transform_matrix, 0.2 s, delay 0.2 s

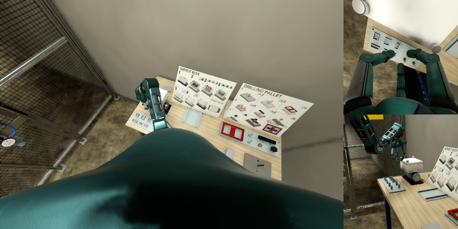R 512 173 180, 1 0 -100, -44 -90 0, 32, tips 0 -25 152, 21 12 153, -21 12 152. Base. Camera 93 0 853, 45 1 -89, 1 -100 0
matrix: 0.899 -0.437 0.006 0.512 -0.437 -0.899 -0.001 0.173 0.006 -0.002 -1.000 0.180; gripper: 0.032; thumb: 0.000 -0.025 0.152; index: 0.021 0.012 0.153; middle: -0.021 0.012 0.152
base: 0.000 0.000 0.000

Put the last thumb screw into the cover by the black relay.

matrix: 0.990 -0.140 -0.002 0.448 -0.140 -0.990 -0.008 0.124 -0.001 0.009 -1.000 0.127; thumb: 0.000 -0.025 0.153; index: 0.022 0.012 0.153
